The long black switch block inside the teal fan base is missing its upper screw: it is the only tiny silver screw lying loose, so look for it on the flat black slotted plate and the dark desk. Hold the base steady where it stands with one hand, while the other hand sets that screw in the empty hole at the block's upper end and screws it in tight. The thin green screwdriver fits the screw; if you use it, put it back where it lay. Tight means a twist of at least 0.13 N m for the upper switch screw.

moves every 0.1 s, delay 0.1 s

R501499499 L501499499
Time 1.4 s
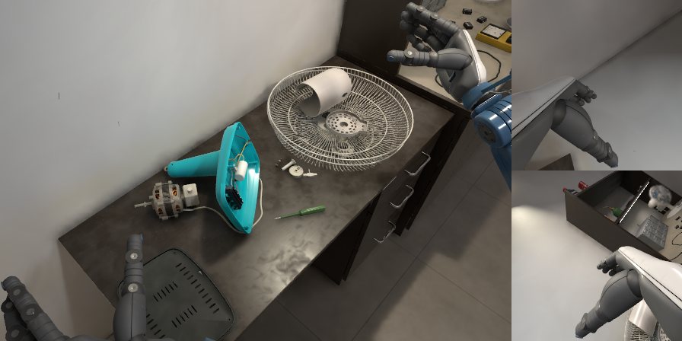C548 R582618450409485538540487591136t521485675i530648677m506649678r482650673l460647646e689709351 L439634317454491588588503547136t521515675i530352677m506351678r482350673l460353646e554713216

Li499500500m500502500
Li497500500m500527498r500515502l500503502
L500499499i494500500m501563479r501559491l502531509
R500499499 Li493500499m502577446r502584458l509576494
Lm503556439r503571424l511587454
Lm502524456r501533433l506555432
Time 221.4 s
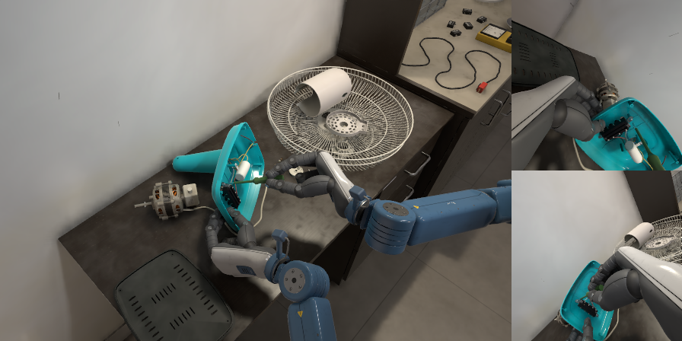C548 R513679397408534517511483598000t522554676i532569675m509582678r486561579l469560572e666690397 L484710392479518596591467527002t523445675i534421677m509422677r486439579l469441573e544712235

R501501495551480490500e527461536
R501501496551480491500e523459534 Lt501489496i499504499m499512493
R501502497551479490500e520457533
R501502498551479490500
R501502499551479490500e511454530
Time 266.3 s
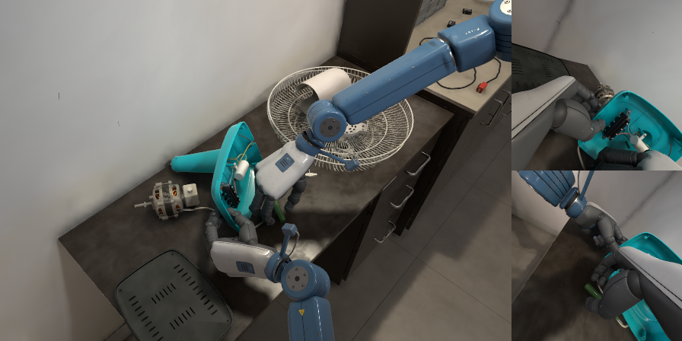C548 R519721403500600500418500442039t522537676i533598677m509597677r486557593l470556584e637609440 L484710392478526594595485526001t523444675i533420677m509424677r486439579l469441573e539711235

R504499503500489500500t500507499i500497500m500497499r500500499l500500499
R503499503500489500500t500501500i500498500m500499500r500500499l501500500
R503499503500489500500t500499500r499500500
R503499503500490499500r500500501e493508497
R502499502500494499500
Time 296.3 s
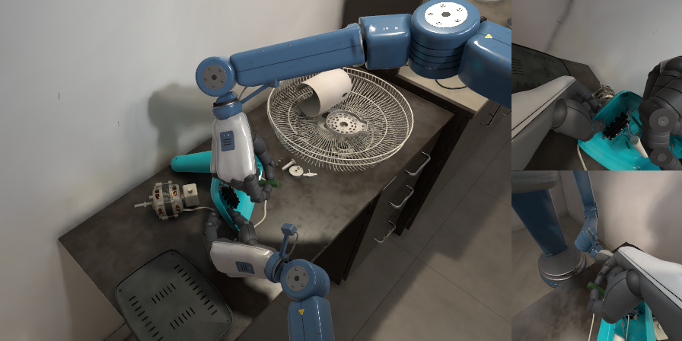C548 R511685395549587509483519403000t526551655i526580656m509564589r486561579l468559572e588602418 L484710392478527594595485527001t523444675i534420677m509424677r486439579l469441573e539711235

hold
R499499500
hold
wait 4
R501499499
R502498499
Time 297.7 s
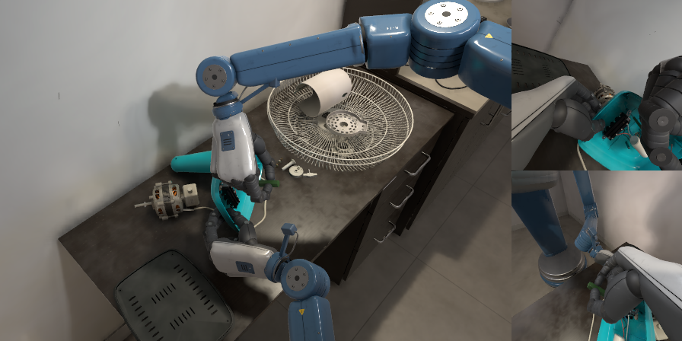C548 R511685395549587509483520403000t526551655i526580657m509564589r486561579l468559572e588602419 L484710392478527594595485527001t523444675i534420677m509424678r486439579l469441573e540711235

hold
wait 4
R501500499
hold
hold
hold
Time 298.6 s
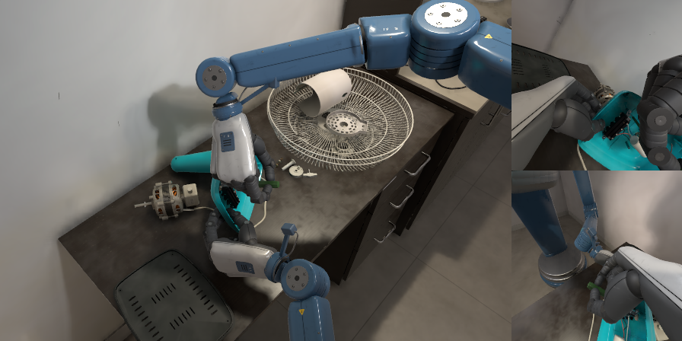C548 R511685395549587509483520403000t526551655i526580657m509564589r486561579l468559572e588602419 L484710392478527594595485527001t523444675i534420677m509424678r486439579l469441573e540711235

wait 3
R500499500
Ri503483490l501500500
R499499499
R499499500
R499500500e493500495
hold
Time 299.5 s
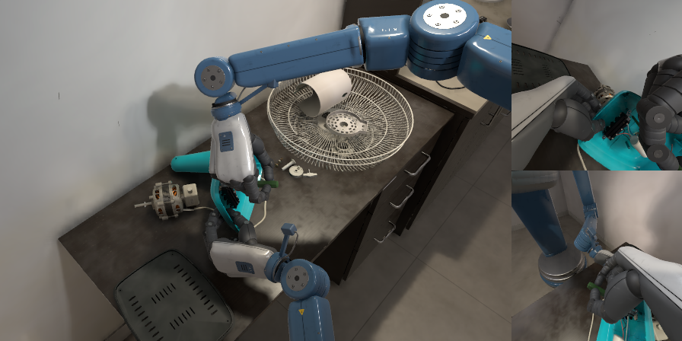C548 R510685395550586509483519403000t526551655i526580657m509564589r486561579l469559572e588603418 L484710392478527594595485527001t523444675i534420677m509423678r486439579l469441573e540711235

hold
hold
L502498499
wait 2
R499499500
R498499500
R497500500
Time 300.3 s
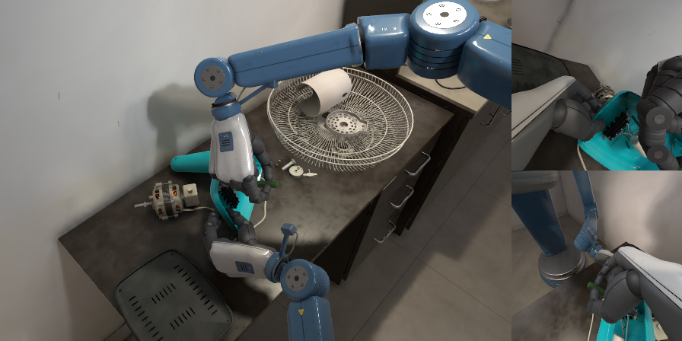C548 R510686396549586509483519403000t526551655i526580657m509564589r486561579l469559572e587602418 L484710392478527594595485527001t523444675i534420677m509423678r486439579l469441573e539711235

R496500500
Rt501520488 Lt498484494m499507497
hold
hold
hold
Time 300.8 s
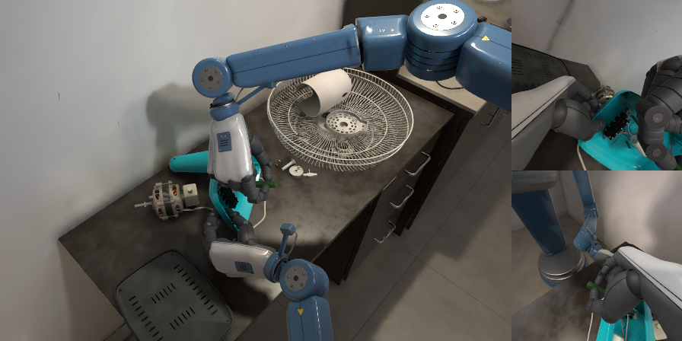C548 R509686396549586509483520403000t527551655i526580657m509564589r486561579l469559572e586602417 L483710392477527594595485527001t523444675i534419677m509423678r486439579l469441573e539711235

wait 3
R497500500500500500500
R496500501499500500500
R496500501494503502500
R498499502488505504500
R500499504484506505500
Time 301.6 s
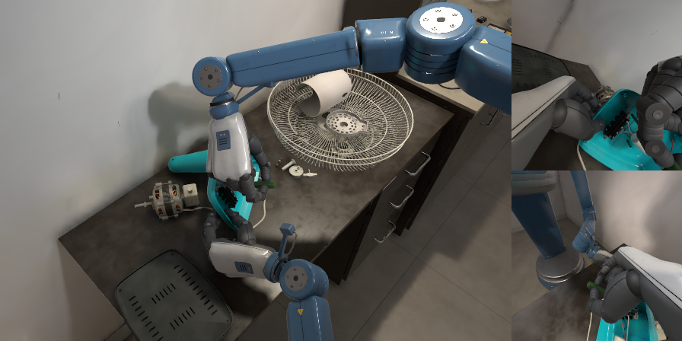C548 R508686395548587503481514403000t527552655i526581657m509564589r486561579l469559572e586604417 L483710392477527594595485527001t523443675i534419678m509423678r486439579l469441573e539711235

R500500504484506504500t500519489i504482489
R499500502490505502500
hold
hold
hold
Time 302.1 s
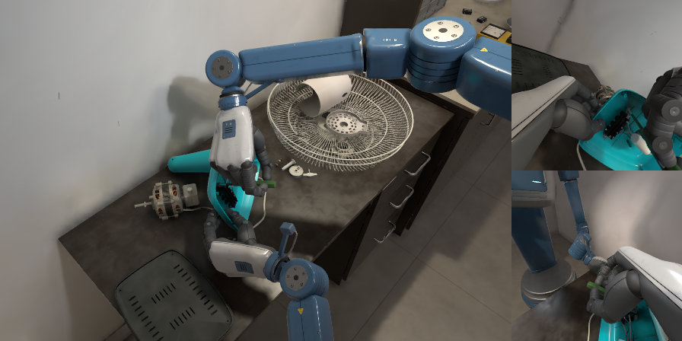C548 R508686395544588484474496403000t527552654i526581657m509564589r486561579l469559572e591611420 L483710392477527594595485527001t523443675i534419678m509423678r486439579l469441573e539712235

hold
hold
Rt499518490 Lt497486494i497517493m500507496
hold
hold
hold
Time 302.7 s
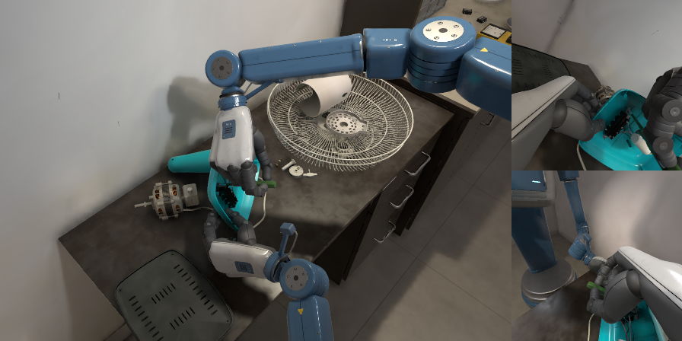C548 R509686396544588484474496403000t527552654i526581657m509564589r486561579l469559572e591611420 L483710392477527594595485527001t523443675i534419678m509423678r486439579l469441573e539712235

hold
R498497501495502502500
R497496501491503503500e496511495
R497497503489504503500e495513494
R496497502489505503500
R497499502489505503500
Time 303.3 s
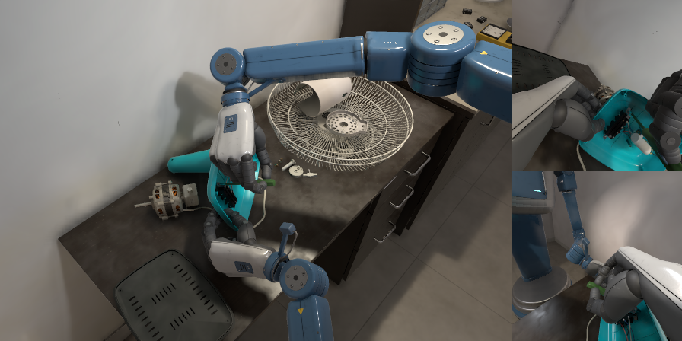C548 R508685396541587472471483406000t527552654i526581658m509564589r486561579l469559572e592614420 L483710392477527594595485527001t523443674i534418678m509423678r486439579l469441573e539711235

R499499501490504503500t499518492i504479487
R499500500493503502500
Lt498487496m499508496
hold
hold
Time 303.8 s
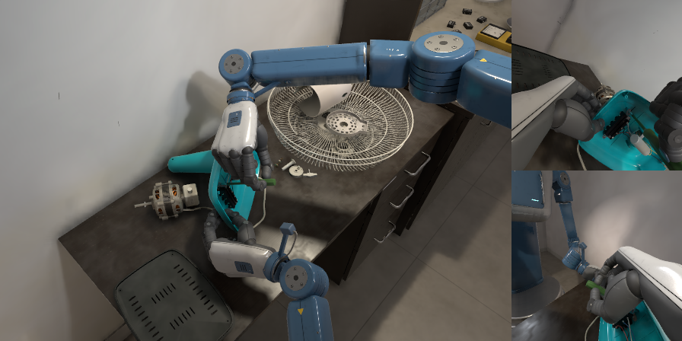C548 R507685396537584460467472410000t526551654i527582658m509564589r486561579l469559572e594619421 L483710392477527594595485527001t523443675i534418678m509423678r486439579l469441573e539711235

hold
R500498498
R502497498
R503497498
R504496498
R506496497
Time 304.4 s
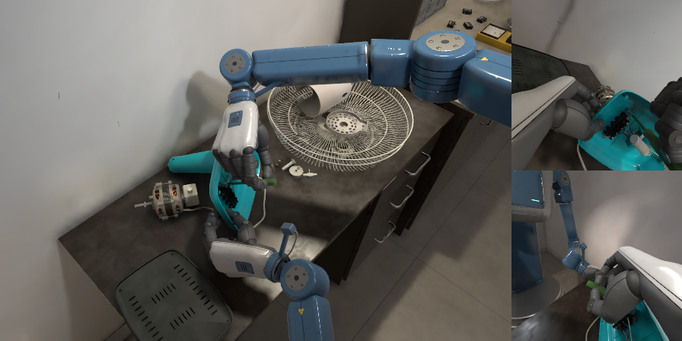C548 R508685395536584460466472410000t525551655i527581658m509564589r486561579l469559572e595619422 L483710392477527594595485527001t523443675i534419678m509423678r486439579l469441573e540711235

R507496496
R509496496
R509495497
R507496498499500500500
hold
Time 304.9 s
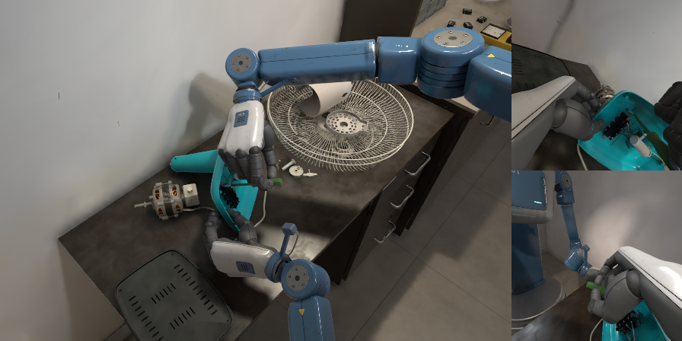C548 R512683394536584460466472410000t524551655i527581658m509564589r486561579l469559572e600618425 L484710392478527594595485527001t523443675i534419677m509423678r486439579l469441573e540711235

hold
hold
hold
hold
R521494496502497502500e516491510 L501499499504500496500t500493498i498509497m499504498
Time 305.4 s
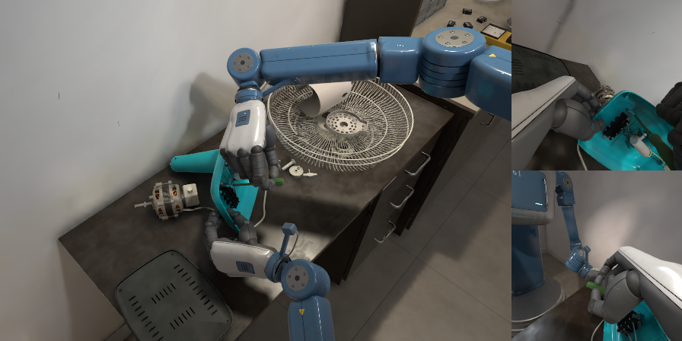C548 R512683394537584459467471410000t524551655i527581658m509564589r486561579l469559572e601619425 L484710392478527594595485527001t523443675i534419677m509423678r486439579l469441573e540711235

R540492494505494504500 L501500499507499491500t500501500i500501500m500501500
R542502500507491507500 L502500499508498489500i500499500m500499500
R533518506508488508500 L502499499508498490500
R526527510508487508500 L499500499505498494500t500500499i500498500m500500499e503500503
R523529510509487508500 L499500499i500498500m500500499
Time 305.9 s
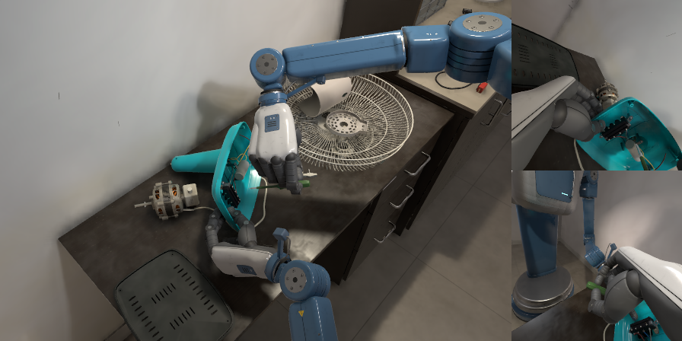C548 R529687396532591474484479404000t524551655i527581658m509564589r486561579l469559572e615615433 L484710392478519596591467527005t522446675i534418677m509420678r486439579l469441573e544712235

R523529509509487508500e512501504 L501498499t500504500i500495500m500496499r500500501l500500501
R524530509509486508500e513500504 L503498499t500511501i500491500m500487500r500501502l500500504
R523533510509487508500 Lt499515501i500488500m500484500r500503509l501503507
R520537510509488508500t503518491i503480486 L502498500t499515501i500488500m500486500r500502506l501502504
R514543510508490507500e505514499 L502498500t499513501i500488501m500490501r500504506l501502506
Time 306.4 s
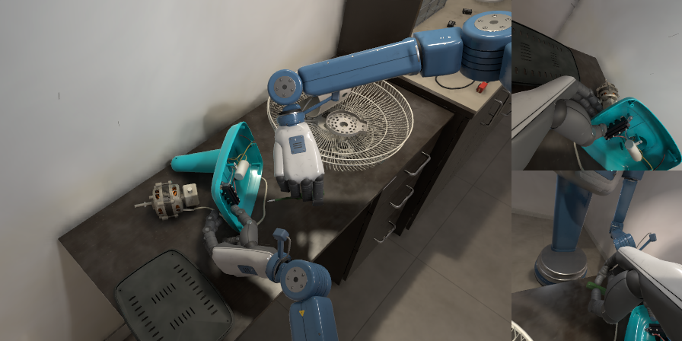C548 R540705403520598496510494401000t524551655i527581658m509564589r486561579l469559572e623616436 L485709392478518596590467527030t522458676i534407677m509406677r486442585l469443578e544712235

R507545508506492505500e498515496 L502498500m500493501r500502505l501501505
R503534504503495503500e494515495 L503498498l501502504
R501520501e495511496 L503498495i500499500r500500503l501500502
R500510499 L504496488r500499502l501500502
R501507498 L504495480i500501500r500499502
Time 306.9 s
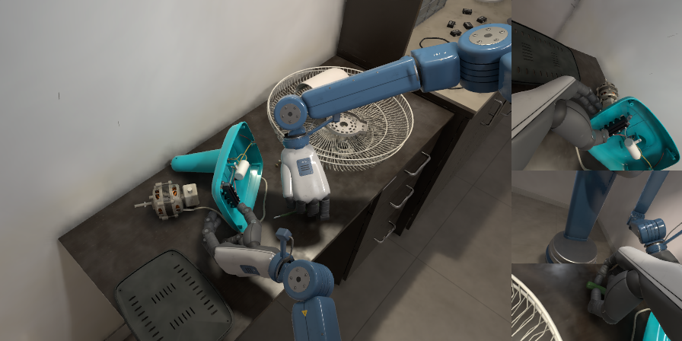C548 R542724407514599504520501402000t524551654i528581657m509564589r486561579l469559572e625623435 L486709390478519596590467527050t521469677i534397678m509398678r486444592l470444584e545712234

R500505499 L505493472
R499503499 L507490465r499500501e499499469
R500502499 L509482459e497497464
R500501498t504518492 L509475457e497495463
L508470462e496495470
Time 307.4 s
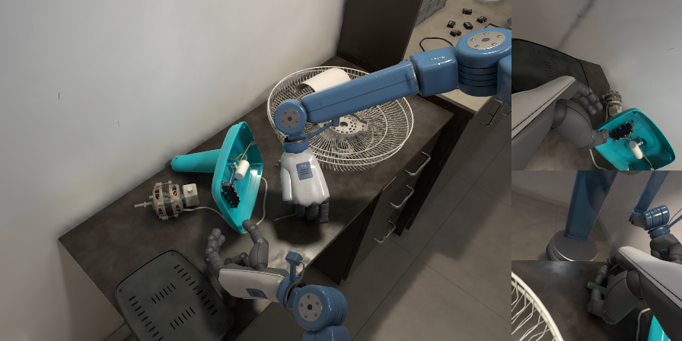C548 R542726407514599504520501402000t524551654i528581657m509564589r486561579l469559572e624624434 L491701372478519596590467527050t521469677i534398678m509398678r486443593l470444585e546711216

R501501499 L506471471
L503481484
hold
hold
hold
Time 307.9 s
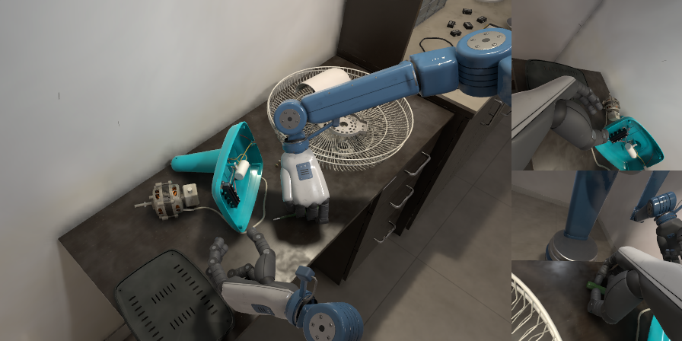C548 R542726407514599504520501402000t525551654i528581657m509564589r486561579l469559572e624624434 L492694364478519596590467527050t521469677i534398678m509398678r486443593l470444585e546710210

Rt503514495i501485491
Rt501505498i500494497
Rt500499500i501500500 L500499499
Ri501501500
Rt500500499
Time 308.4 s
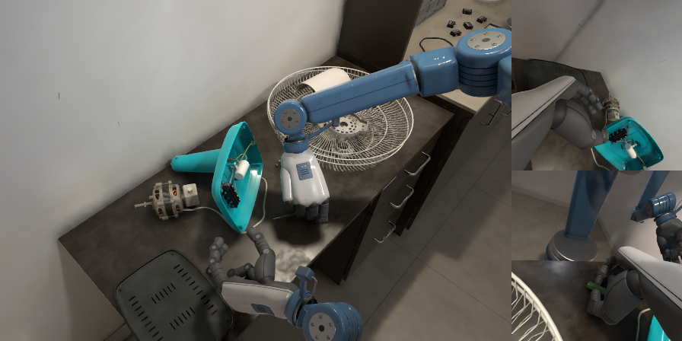C548 R542726407513599504520501402002t524549655i528581657m509564589r486561579l469559572e624624434 L492694364478518596590467527050t521469677i534398678m509398678r486443593l470444585e546710210

Rt500500499i499501500
Rt501498500i500503500
Rt501493501i499509500m500499505r500498503l501498503
Rt500488503i498513500m500498510r500498505l500499505
Rt499490501i497510500m500498511r500497510l501497508
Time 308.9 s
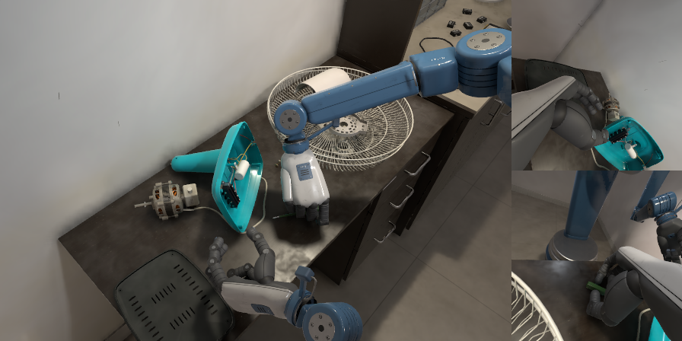C548 R542727407514599504520501402009t525545655i527588657m509563592r486560581l469558574e624625434 L492694364478518596590467527050t521469677i534398678m509398678r486443593l470444585e546710210

R500498499t499496499i497504500m500500509
Rm499500506r500500505l500500504
Rr500500503l501500502
Rm500500502r500500503l501500502
Rl501499503
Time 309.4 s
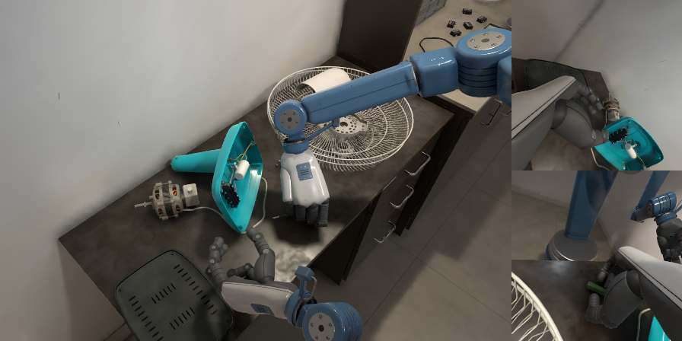C548 R542727407514599504520501402019t524538655i524595657m509561604r486558591l469556582e624625434 L492694364478518596590467527050t521469677i534398678m509398678r486443593l470444585e546710210

Rr500499502
Rm500500501r500499502
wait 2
R501495499t500497500i500503499
R501490499t499493501i499507500
R500482499t499493502i499507501
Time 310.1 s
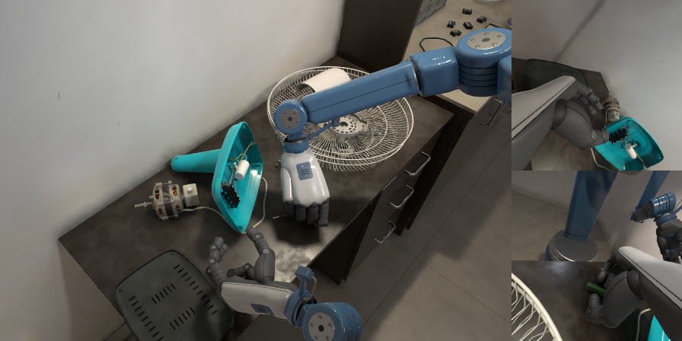C548 R542725407514599504520501402021t524537655i524596656m509562605r486557594l470556584e624624434 L492694364478518596590467527050t521469677i534398678m509398678r486443593l470444585e546710210

R500475499e502486503
R503465499e505481505
R508457499e509480506
R513451498e515479507
R518450497e521476508
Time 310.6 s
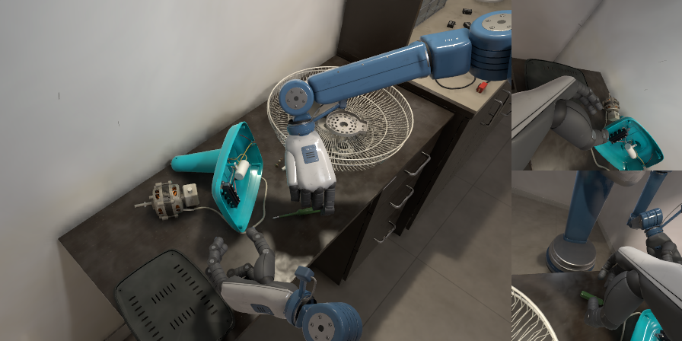C548 R545706406513599505520502402029t523531656i523602658m509562605r486557594l470556584e631613438 L492694364478518596590467527050t521469677i534398678m509398678r486443593l470444585e546709210

R523452497e523479507
R524457498e523482506 Le497500502
R516474499
R506492499
hold
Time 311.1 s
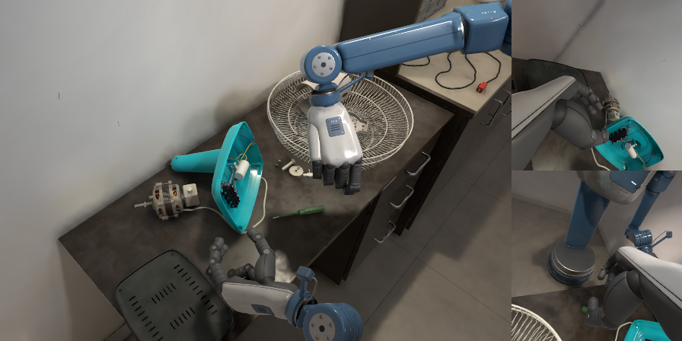C548 R554689406513599504520502402029t523531656i523602658m509562605r486557594l470556584e641605441 L492693364478518596590467527050t521469677i534398678m509398678r486443593l470444585e545710210

hold
hold
hold
hold
hold
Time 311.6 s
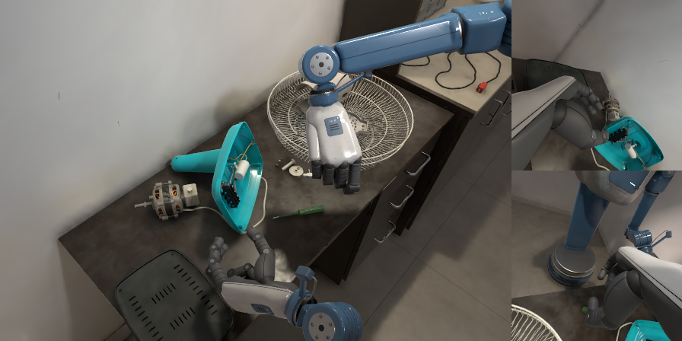C548 R554689406514599504520501402029t523531656i523602658m509562605r486557594l470556584e641605441 L492694364478518596590467527050t521469677i534398678m509398678r486443593l470444585e545710210

hold
hold
hold
hold
hold
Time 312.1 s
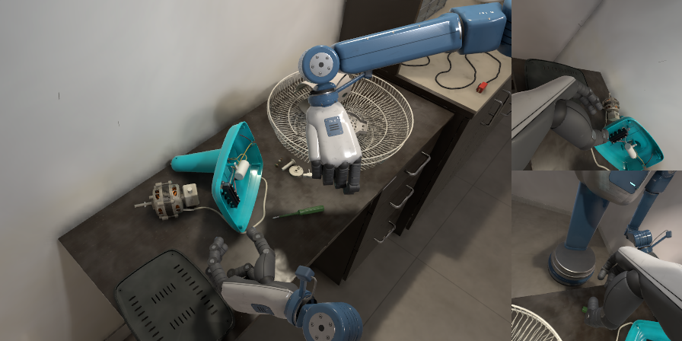C548 R554689406514599504520501402029t523531656i523602658m509562605r486557594l470556584e641605441 L492694364478518596590467527050t521469677i534398678m509398678r486443593l470444585e545710210

hold
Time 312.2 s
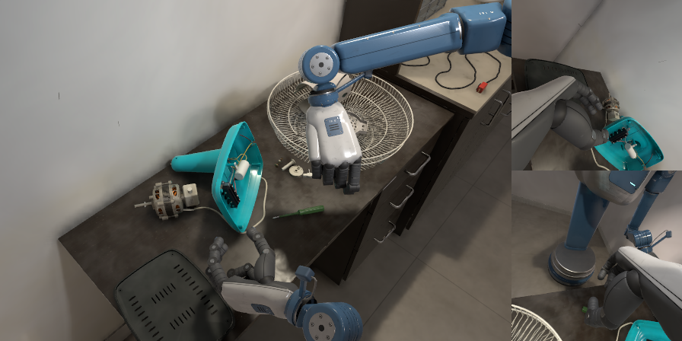C548 R554689406514599504520501402029t523531656i523602658m509562605r486557594l470556584e641605441 L492694364478518596590467527050t521469677i534398678m509398678r486443593l470444585e545710210

hold
hold
hold
hold
hold
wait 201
done
